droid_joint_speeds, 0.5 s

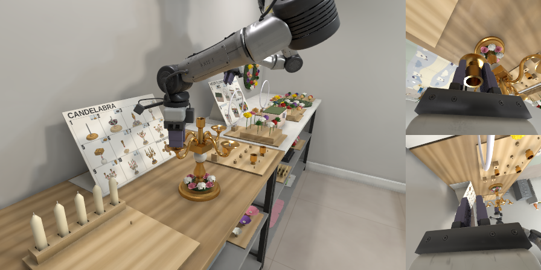R joints -38 23 12 140 52 -79 -49, 222 -255 300, 28 49 -82, -86 50 0, 15. L joints 30 64 -61 95 64 -67 -152, 413 427 219, -1 -1 -100, -4 -100 1, 30. Torso joints 634. Base. Camera 333 1071 473, 1 -94 -34, -100 -2 2

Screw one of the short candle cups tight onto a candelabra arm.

[0.00, 0.00, 0.00, 0.00, 0.00, 0.00, 0.00, 0.84, 0.00, 0.00, 0.00, 0.00, 0.00, 0.01, 0.00, 0.51, 0.000, 0.000, 0.000, 0.000]
